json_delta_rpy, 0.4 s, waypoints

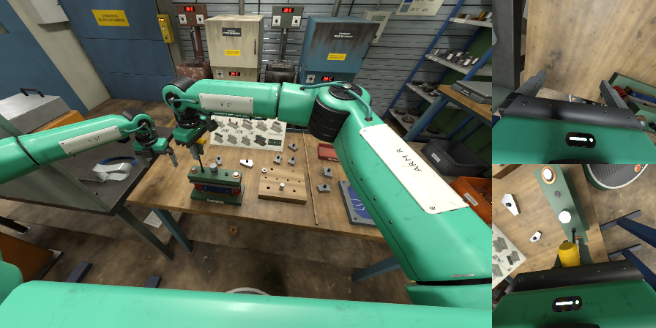R 551 194 230, -2 0 -100, -94 33 1, 19. L 602 391 116, 0 -1 -100, 7 -100 1, 110. Base. Head 3 46. Camera 136 6 618, 69 3 -72, 5 -100 0

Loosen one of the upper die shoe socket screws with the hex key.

{"right": {"position": {"x": 1.5, "y": 1.8, "z": -2.0}, "rotation": {"roll": 0.9, "pitch": -0.8, "yaw": 51.8}, "grip": 0.10}, "left": {"position": {"x": 0.1, "y": 0.4, "z": -0.3}}, "base": {"forward": 0.0, "left": 0.1, "turn_left": 0.0}, "head": {"pan": 0.1, "tilt": 0.0}}
